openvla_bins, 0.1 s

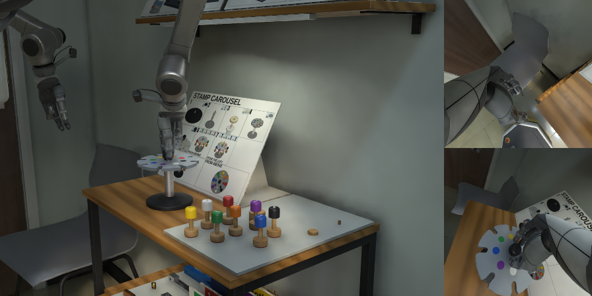R -143 10 1299, 1 98 22, -13 -21 97, 37, tips 14 24 134, 26 77 135, 6 77 135, -11 44 71. L -466 -78 1453, 38 91 -14, 36 -29 -89, 49, tips 13 -18 134, 26 -84 136, 7 -84 136, -11 -43 72. Base. Camera 1238, -1 -98 -22

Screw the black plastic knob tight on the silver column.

127 128 129 128 128 128 90 128 128 128 128 128 128 128 128 128 128 128 128 128 128 128 128 128 128 120 128 128 128 128 128 128 128 128 128 128 128 128 128 128 128
